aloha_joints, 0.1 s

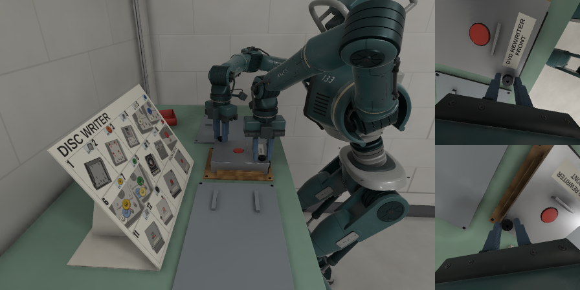R joints 101 0 -94 76 -78 88 -151, 451 75 58, 0 1 -100, -73 69 0, 28. L joints -29 138 34 134 120 -60 157, 319 202 58, -1 -1 -100, -100 -9 1, 28. Torso joints 301. Base. Camera 385 914 448, 8 -89 -45, -100 -9 -1
[-0.505, 2.408, 0.594, 2.332, 2.088, -1.043, 2.739, 0.26, 1.770, 0.007, -1.645, 1.327, -1.362, 1.540, -2.642, 0.26, 0.301, 0.000, 0.000, 0.000]

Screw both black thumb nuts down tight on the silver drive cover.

[-0.549, 2.368, 0.649, 2.330, 2.054, -1.093, 2.377, 0.13, 1.784, 0.004, -1.664, 1.328, -1.347, 1.527, -2.251, 0.13, 0.301, 0.000, 0.000, 0.000]
